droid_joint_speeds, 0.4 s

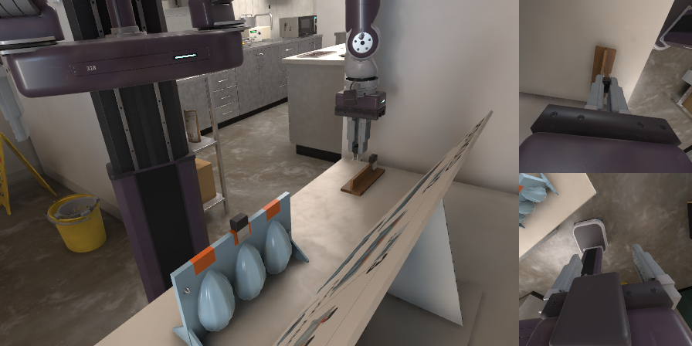R joints 12 11 20 127 0 23 -12, 331 -246 286, 0 0 -100, 0 -100 0, 94. L joints 42 34 48 95 1 4 70, 288 396 102, 1 0 -100, -92 -39 -1, 13. Torso joints 927. Base. Camera 801 -109 388, -81 40 -44, 47 88 -7

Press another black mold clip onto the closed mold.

[0.00, 0.05, -0.06, 0.04, 0.00, -0.03, 0.00, 0.00, -0.73, -0.49, 0.36, 0.21, -0.05, -0.08, 0.78, 1.00, 0.004, 0.000, 0.000, 0.000]
